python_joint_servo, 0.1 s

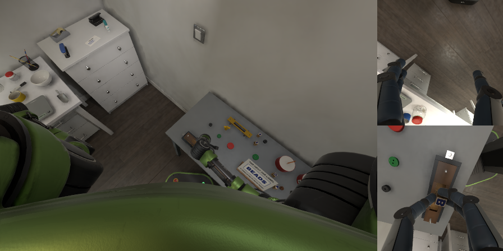R joints -45 -17 98 -43 -66 -105, 341 -66 111, 5 -4 -100, -95 30 -6, 8, tips 0 -16 146, 12 4 145, -12 15 147. L joints 65 31 64 -38 -110 -74, 251 742 262, 0 0 -100, -100 0 0, 126, tips 0 75 145, 12 -74 147, -12 -74 147. Torso joints 828. Base. Camera 90 7 1029, 39 3 -92, 8 -100 0
right.servo_j([-0.790, -0.297, 1.714, -0.742, -1.154, -1.831])
right.gripper.move(0.008)
right.move_thumb(0.000, -0.016, 0.146)
right.move_index(0.012, 0.004, 0.145)
right.move_middle(-0.012, 0.015, 0.147)
left.servo_j([1.137, 0.550, 1.122, -0.671, -1.925, -1.296])
left.gripper.move(0.126)
left.move_thumb(0.000, 0.075, 0.145)
left.move_index(0.012, -0.074, 0.147)
left.move_middle(-0.012, -0.074, 0.147)
torso.move(0.828)
base.move(0.000, 0.000, 0.000)

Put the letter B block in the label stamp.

right.servo_j([-0.788, -0.297, 1.708, -0.741, -1.148, -1.827])
right.gripper.move(0.000)
right.move_thumb(0.000, -0.011, 0.144)
right.move_middle(-0.012, 0.009, 0.145)
